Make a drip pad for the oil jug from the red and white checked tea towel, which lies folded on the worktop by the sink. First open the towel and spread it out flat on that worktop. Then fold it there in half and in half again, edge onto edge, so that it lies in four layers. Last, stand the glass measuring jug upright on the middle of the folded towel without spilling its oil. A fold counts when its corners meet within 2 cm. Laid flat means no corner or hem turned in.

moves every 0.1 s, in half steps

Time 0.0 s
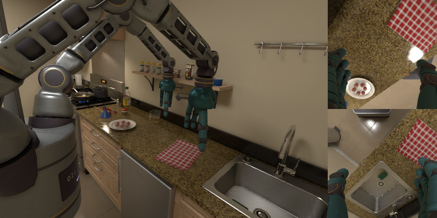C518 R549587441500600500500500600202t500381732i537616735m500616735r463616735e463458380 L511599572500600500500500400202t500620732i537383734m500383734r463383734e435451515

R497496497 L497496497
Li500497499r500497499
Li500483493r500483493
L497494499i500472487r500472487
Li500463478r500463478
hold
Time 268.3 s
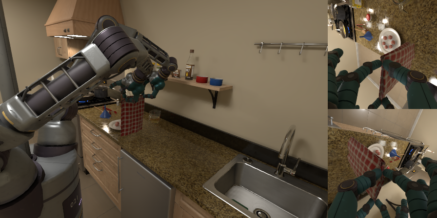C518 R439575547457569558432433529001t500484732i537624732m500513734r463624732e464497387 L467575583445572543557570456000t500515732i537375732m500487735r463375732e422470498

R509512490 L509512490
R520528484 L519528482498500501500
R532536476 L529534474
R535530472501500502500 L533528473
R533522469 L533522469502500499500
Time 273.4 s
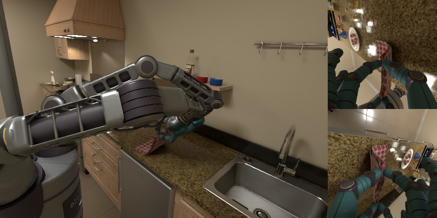C518 R506619494452571552438431537001t500484732i537624732m500513734r463624732e487529358 L534619528445571543556570455000t500515732i537375732m500487735r463375732e478514475

R539542462492502496500 L538542465497502492500
R539542462492502496500 L538540465497502492500
R539540462494502496500 L539540462495500493500e528560496
R539542462494502496500 L539542462
R540544464494502496500 L538546465496500495500
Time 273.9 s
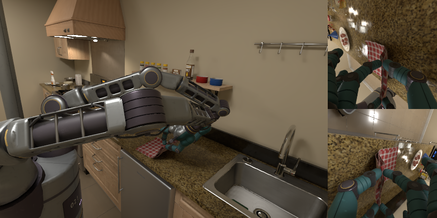C518 R517631485454574549437434541001t500484732i537624732m500513734r463624732e489534357 L545631520447574541558567454000t500515732i537375732m500487735r463375732e484526472

R539544467494500496500 L538546465495502493500
R538546465493500494500 L537546467495502491500
R535546468493500494500 L535546468
R531544469493502494500 L531544469497500492500
R530540472494502496500 L530540472497500492500
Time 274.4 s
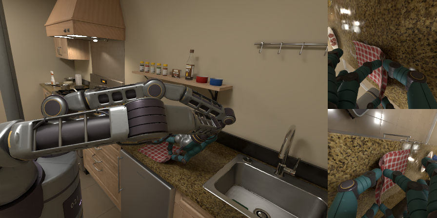C518 R526643477457578545435438544001t500484732i537624732m500513734r463624732e491541359 L555643511451578539561563452000t500515732i537375732m500487735r463375732e490541469

R525532476496502495500 L524530478497502492500
R517524481497500497500 L517524481496502495500
R508512488497500497500 L508512488
hold
hold
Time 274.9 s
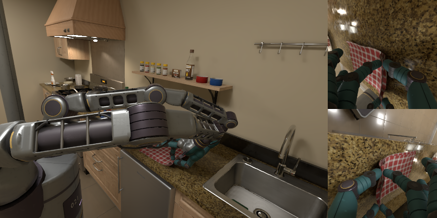C518 R530648474458579544434440545001t500484732i537624732m500513734r463624732e492544359 L559648509453580538562561450000t500515732i537375732m500487735r463375732e492548467

L495494498
hold
hold
R499498496t500508496i500504498m500488494r500504498 L499496496t500492496i500497498m500515493r500497499
R499498496t500498499i500518491m500499498r500519490 L499498496t500501498i500481490m500504496r500482491
